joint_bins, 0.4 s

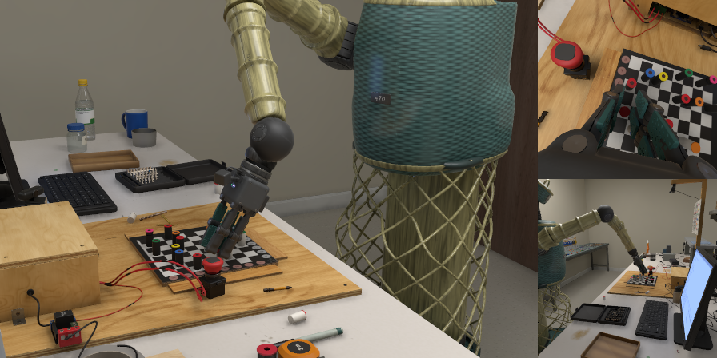R joints 116 -3 37 84 -87 -49 -73, 884 73 55, 46 -20 -86, -39 -92 0, 21. Torso joints 630. Camera 1755 967 562, -72 -63 -29, -66 75 1

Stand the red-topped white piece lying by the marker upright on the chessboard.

132 129 129 129 132 126 125 48 128
